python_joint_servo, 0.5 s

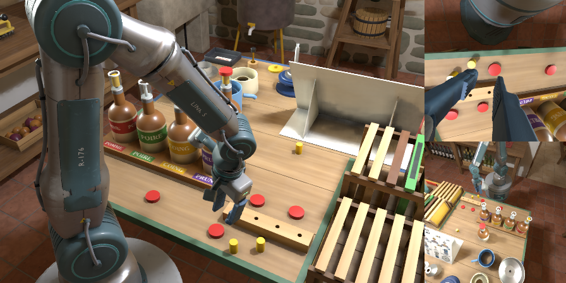R joints 58 5 141 20 38 -30, 238 -232 123, 15 15 -98, 68 70 22, 34. Torso joints 89. Base. Camera -410 -293 829, 79 9 -61, 8 -100 -4
arm.servo_j([1.009, 0.092, 2.460, 0.349, 0.666, -0.526])
arm.gripper.move(0.034)
torso.move(0.089)
base.move(0.000, 0.000, 0.000)

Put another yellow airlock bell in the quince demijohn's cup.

arm.servo_j([1.112, 0.223, 2.476, 0.385, 0.540, -0.687])
